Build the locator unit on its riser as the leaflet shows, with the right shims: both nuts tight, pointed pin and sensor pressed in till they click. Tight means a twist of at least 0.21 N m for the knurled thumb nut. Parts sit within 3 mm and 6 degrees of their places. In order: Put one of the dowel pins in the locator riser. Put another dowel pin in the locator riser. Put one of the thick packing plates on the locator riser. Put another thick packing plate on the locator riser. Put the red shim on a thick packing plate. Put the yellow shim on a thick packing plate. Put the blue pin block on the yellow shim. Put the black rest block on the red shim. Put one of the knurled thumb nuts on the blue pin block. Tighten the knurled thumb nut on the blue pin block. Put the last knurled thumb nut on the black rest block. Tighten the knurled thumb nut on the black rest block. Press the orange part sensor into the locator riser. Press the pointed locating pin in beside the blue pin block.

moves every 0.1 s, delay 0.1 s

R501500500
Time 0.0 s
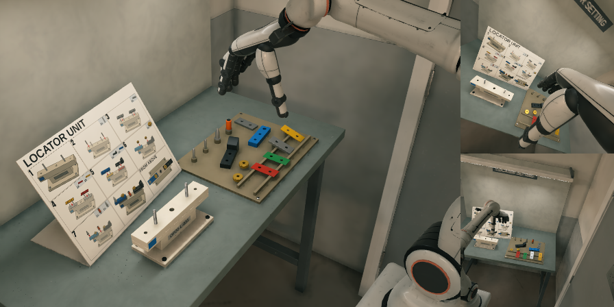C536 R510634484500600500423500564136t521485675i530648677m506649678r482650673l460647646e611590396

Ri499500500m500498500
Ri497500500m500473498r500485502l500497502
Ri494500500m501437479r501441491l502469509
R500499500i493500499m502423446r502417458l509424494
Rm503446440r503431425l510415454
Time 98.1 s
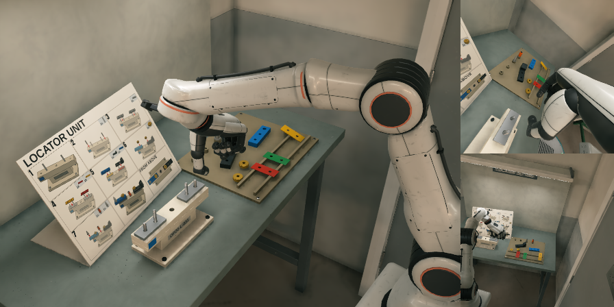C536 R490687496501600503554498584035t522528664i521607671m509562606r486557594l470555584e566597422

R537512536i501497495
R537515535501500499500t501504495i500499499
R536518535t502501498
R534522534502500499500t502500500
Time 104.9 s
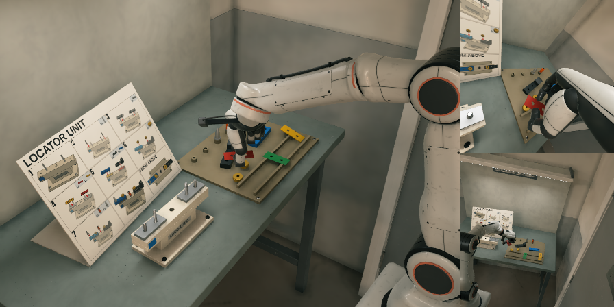C536 R502695513501600505486495599010t525543654i526587656m509562598r486558587l470556579e585591418

R479493480499482501500
R479494480499482501500
R478495481499482501500
R478495481499481501500
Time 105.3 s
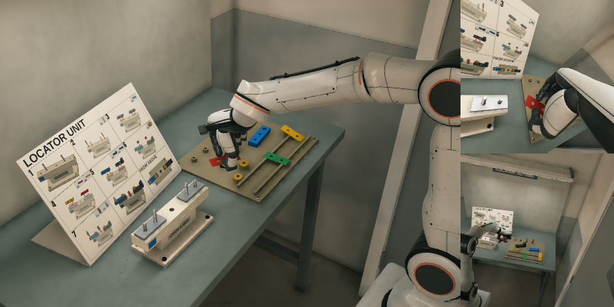C536 R491692503500600504457496590010t525543654i526587656m509562598r486558587l470556579e587590416

R478496480499481501500
R478497480498482501500
R478498480498482500500
R478498480499482500500
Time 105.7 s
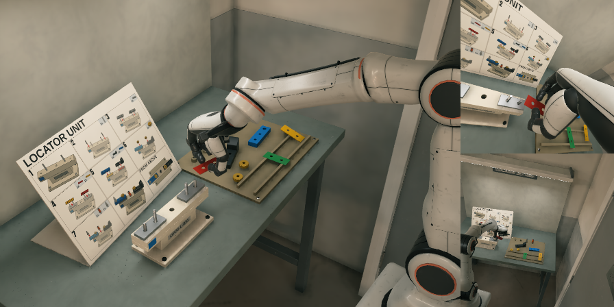C536 R482691495499600503436497577010t525543654i526587656m509562598r486558587l470556579e587590416

R479499481499482501500
R485502486499487501500
R491506492499492501500
R496505496
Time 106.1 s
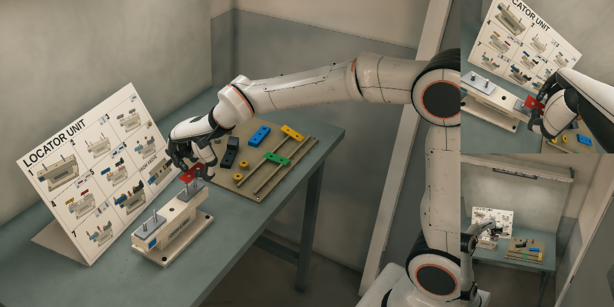C536 R473691487500600503418498558010t525543654i526587656m509562598r486558587l470556579e583591417

R499501499499499501500
hold
R501499500499500501500
hold
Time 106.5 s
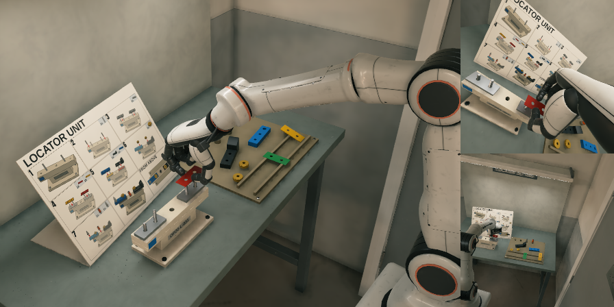C536 R472692487499600502417498556010t525543654i526587656m509562598r486558587l470556579e583591418

hold
R501501499
R501503499500499500500
R501503499
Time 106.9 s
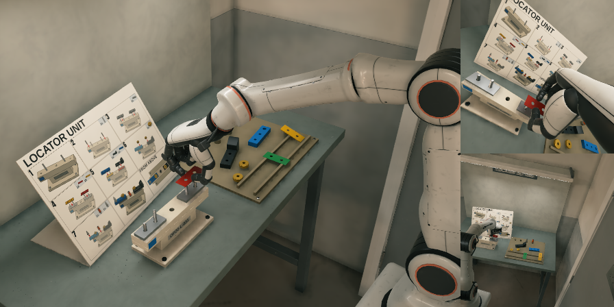C536 R472693487499600501417498556010t525543654i526587656m509562598r486558587l470556579e583591418

hold
hold
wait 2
R500499499
R500500499
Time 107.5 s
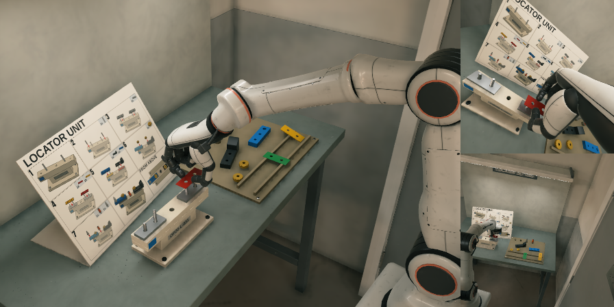C536 R472694486499600501417498555010t525543654i526587656m509562598r486558587l470556579e583591418

R501501499
R501502500
R501501500
hold
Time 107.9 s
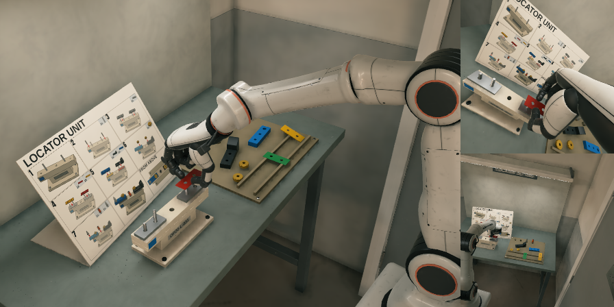C536 R472695486499600501417498555010t525543654i526587656m509562598r486558587l470556579e582592418

hold
R501500500t501503500
hold
hold
hold
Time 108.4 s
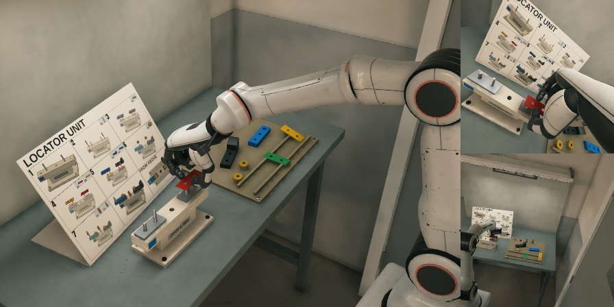C536 R472695486499600501417498555010t525543655i526586656m509562598r486558587l470556579e582592418

R501502499
R501505499
R501506499
R501504499
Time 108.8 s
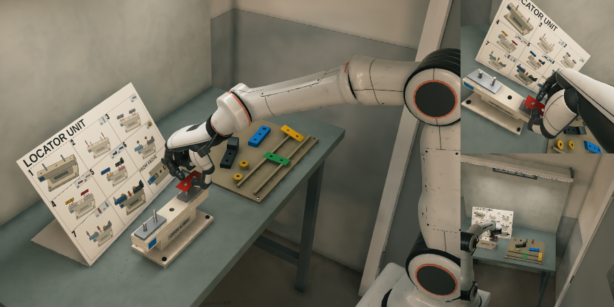C536 R472696486499600501416498555010t525543655i526586656m509562598r486558587l470556579e582592419

R501503499
R501502500
R500502500
R500502499
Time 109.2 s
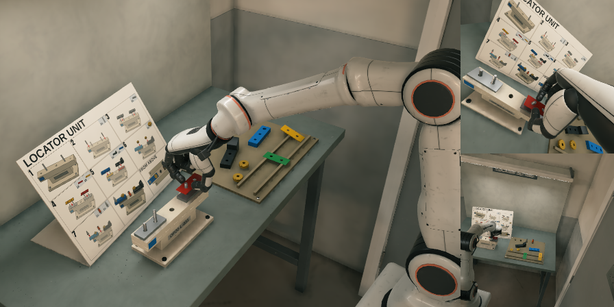C536 R472698486499600501417498555010t525543655i526586656m509562598r486558587l470556579e581592419

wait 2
R501499499
hold
R501500499
R501503499
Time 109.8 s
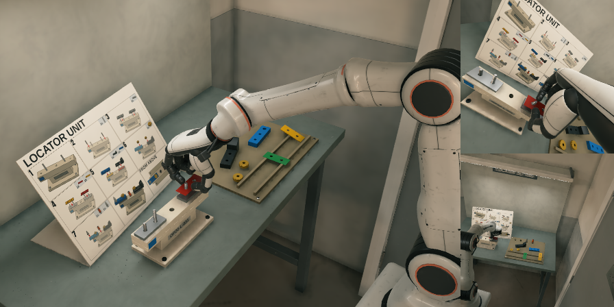C536 R472699486499600501417498555010t525543655i526586656m509562598r486558587l470556579e581592419

R501506499
R501509499
R501509499
R501507499
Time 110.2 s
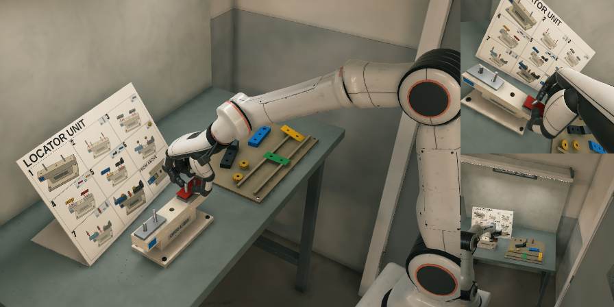C536 R472702486499600501417498555010t525543655i526586656m509562598r486558587l470556579e580592420

R501504499
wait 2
Rt501502499i500499499
Rt500500501i500499500
Rt500499500i500501500
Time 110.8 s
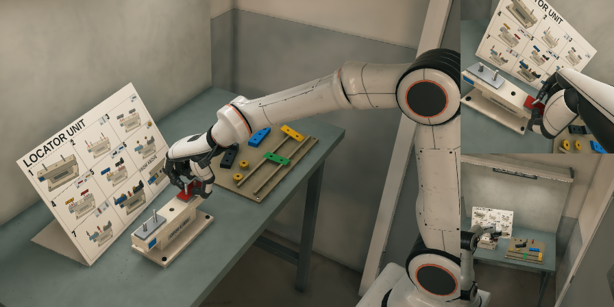C536 R472703486498600501417498555010t524543654i525587656m509562598r486558587l470556579e579592420

Rt500498500i500502500
Rt500497500i500503500
Rt500496501i499503500
Rt500489501i499510500m500500503r500500502l500500502
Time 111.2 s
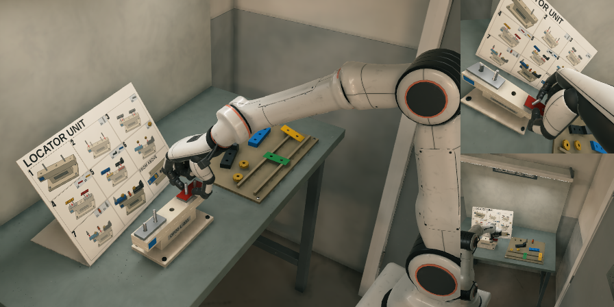C536 R471703486499600501417498555012t524542654i525589656m509562598r486558587l470556579e579593420

Rt500487502i499509500m500500505r500500503
Rt499489501i499507500m500500505r500500503l500500502
Rt499500500m500500504r500500503l500500502
R501495500t500504499r500500503l500500502
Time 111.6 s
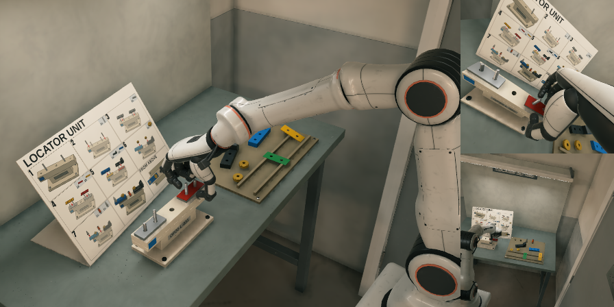C536 R472704486499600501417498555030t523530655i524599656m509562603r486558590l469556582e579593420

R501488500l501500502
R501480500r500499502
R501475500l501499501
R501478501
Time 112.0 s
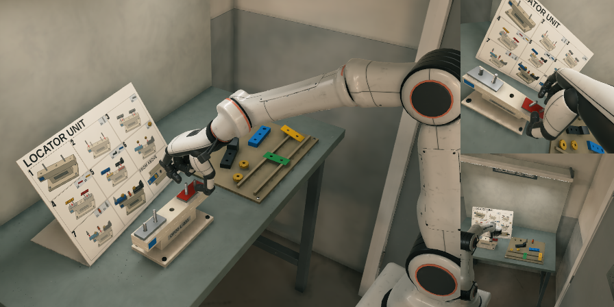C536 R472698486499600502417498555025t524534654i524599656m509562605r486557593l470556584e581592419

R501488501
R501497500
hold
hold
R512500512500503500500
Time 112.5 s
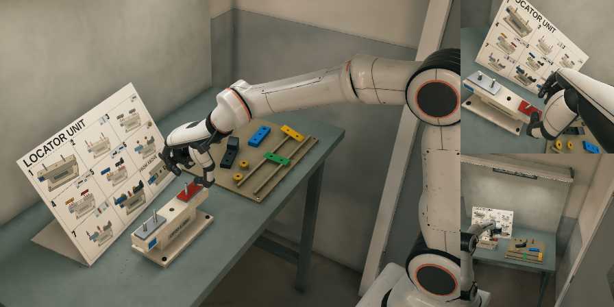C536 R471694486499600501417498555025t524534654i524599656m509562605r486557594l470555584e583591418

R522499525499507500500
R529498534498512501500
R531498536497516502500
R533499536498518502500
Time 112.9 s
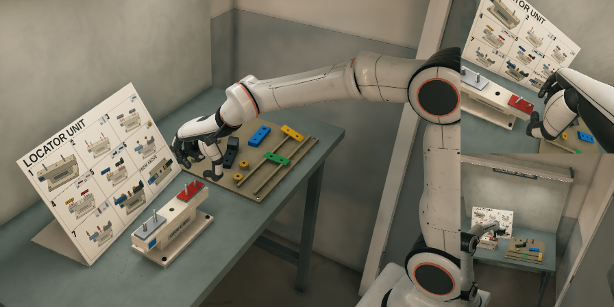C536 R479693495498600500422499563025t524534654i524599656m509562605r486557594l470555584e584591419

R533499536498518501500
R533499536498518501500
R534500537499518501500
R534501536499518501500
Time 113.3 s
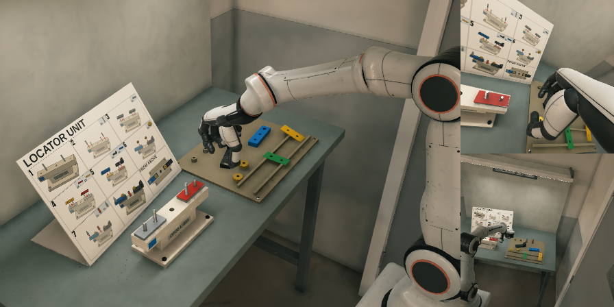C536 R494693512494600496445500583025t524534654i524599656m509562605r486557594l470555584e587591421

R534502536499518501500
R534503536499519502500
R533504536499519502500
R532504536500518501500
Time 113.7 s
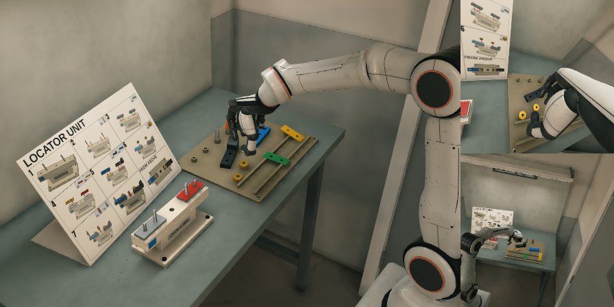C536 R506695526490599495466501594025t524534654i524599656m509562605r486557594l470555584e587592424

R532504536500518501500
R532505535500518502500
R532505535500518502500
R532505534501518502500
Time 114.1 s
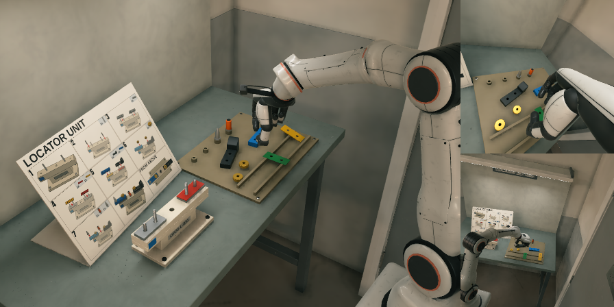C536 R520697542485599496492503600025t524534654i524599656m509562605r486557594l470555584e586593430

R532505534501519502500
R532508533501519502500
R532509534501519502500
R531512534502518502500
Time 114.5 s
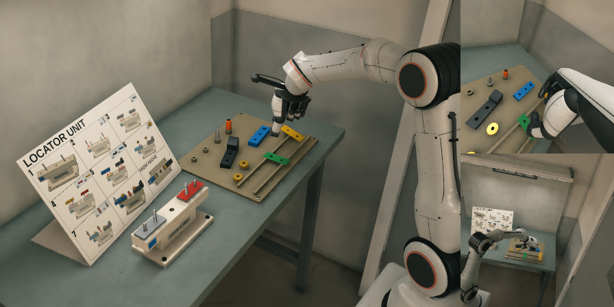C536 R535700558480598501523504597025t524534654i524599656m509562605r486557594l470555584e585597440

R530514532502518502500
R529518531502519502500
R525520528502518502500
R520523521502515502500
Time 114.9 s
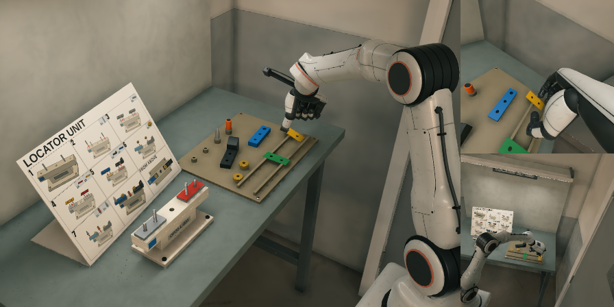C536 R546706571477597506545505589025t524534654i524599656m509562605r486557594l470555584e584601448

R513522514502510501500
R507514506501506500500
hold
R500498499
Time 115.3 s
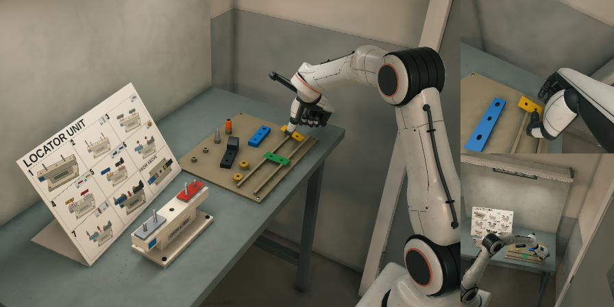C536 R552715578476596511558506581025t524534654i524599656m509562605r486557594l470555584e583606455

hold
hold
hold
R500499499
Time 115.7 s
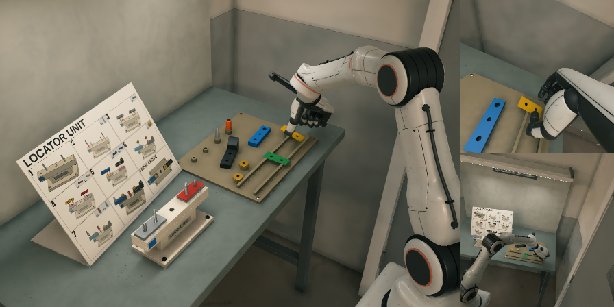C536 R552715578476597511559505581025t524534654i524599656m509562605r486557594l470555584e583606455

R499499499
hold
hold
hold
R501505498501498500500
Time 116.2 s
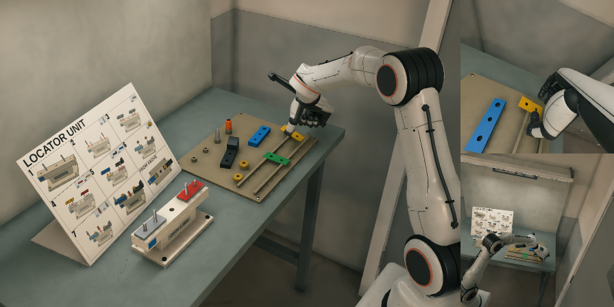C536 R551715578477597511559505581025t524534654i524599656m509562605r486557594l470555584e582606455

R501510498501497500500
R502514498
R501514499
R501511499
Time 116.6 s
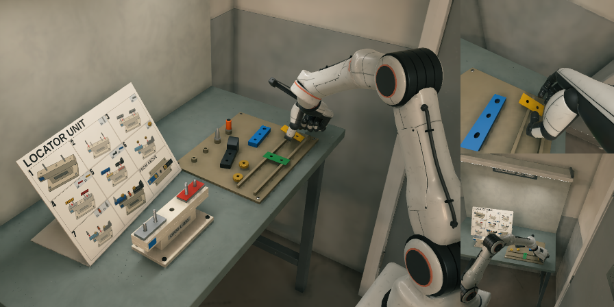C536 R552720578476597511557504582025t524534654i524599656m509562605r486557594l470555584e582606456

R501505499
R501501499
hold
hold
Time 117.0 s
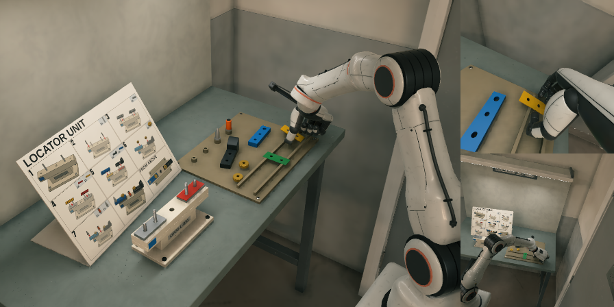C536 R552723578476596512557504582025t524534654i524599656m509562605r486557594l470555584e582607457

hold
Rt500506500i500495500
hold
Ri501495500
Rt501502500i501495500
hold
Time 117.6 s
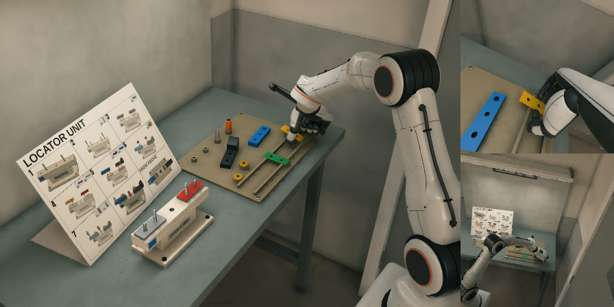C536 R552723578476596512557504582017t524540654i524594656m509562605r486557594l470555584e582607457

Rt500501500i500495500
Rt500502500i500495500
Rt500503500i499500500
Rt500501499i500498499r500500499
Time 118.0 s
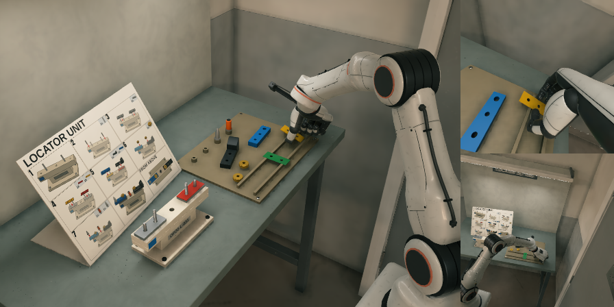C536 R552723578476596512557504582013t524541655i525589657m509562605r486557594l470555584e582607457

Rt500502498i501497498m500500498r500501497l500501498
R500498499t500503499i501495499m500500496r500501496l500501497
R500496499m500500496r500501496l501501497
R500492499m500500497l501500497
R500490499t500504499i500496499m500500498r500500498
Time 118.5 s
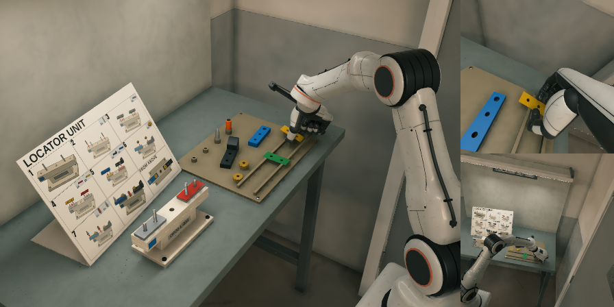C536 R552722578476596512557504582012t524542654i525588656m509562601r486558590l470556581e582607457

R500489499t501505499
R500489499
R501489500
R501489500
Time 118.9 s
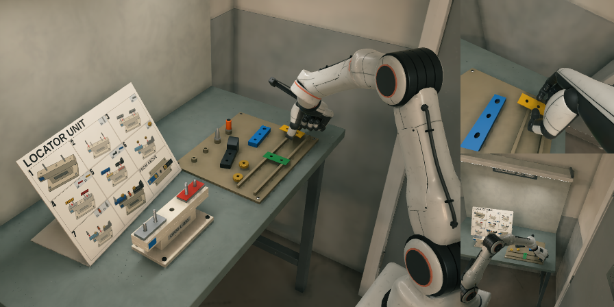C536 R552718578476596512557504582012t524542655i525587657m509562599r486557588l470556580e583606456

R501491499t501506498i501495498m500500498r500501498l500501499
Rt501507497i501494497m500500497l500501498
hold
Rm500500498r500501498
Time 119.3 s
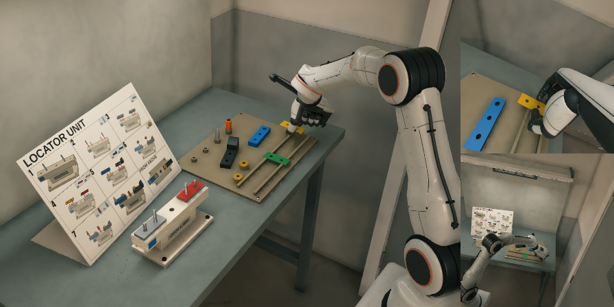C536 R552715578476596512557504582012t524542655i525587657m509562597r486558587l469557578e583605455

hold
R496490494500498500500
R489475485500495500500t501508497i501493498m500500499r499500499l501500499
R481466475500491500500
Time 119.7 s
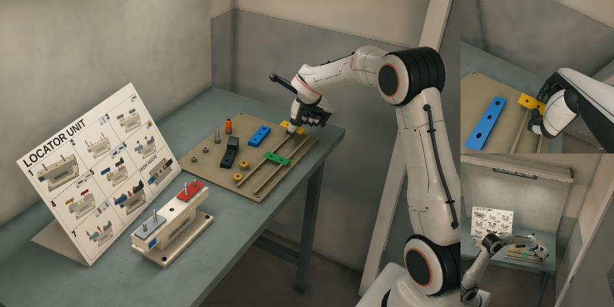C536 R551714578476596511556504583012t524542655i525587657m509562596r486559585l469557578e583605454

R475469467500488499500t501510496i501492497m500500498r500501498l500501498
R470476461499485498500
R466480458499484498500
R464483457499484499500
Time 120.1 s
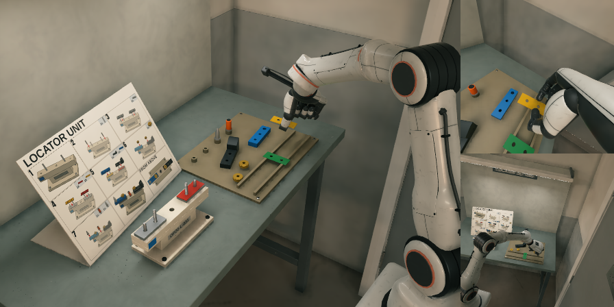C536 R539701562477597507539503592012t524542655i525587657m509562594r486560583l469558576e585596438

R464487458499484499500i502491496m500501499r499500499l501500499
R465490458499484499500
R465492457498484499500
R465492458498484499500
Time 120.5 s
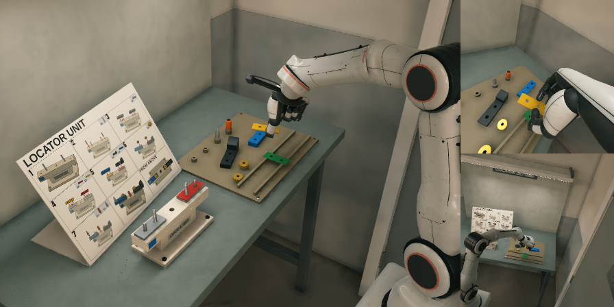C536 R526696546478598503519502598012t524542655i525587657m509563593r486559583l470558575e587593430

R466492459499484499500
R467492460499484500500
R467493458499484500500
R466494457499484499500
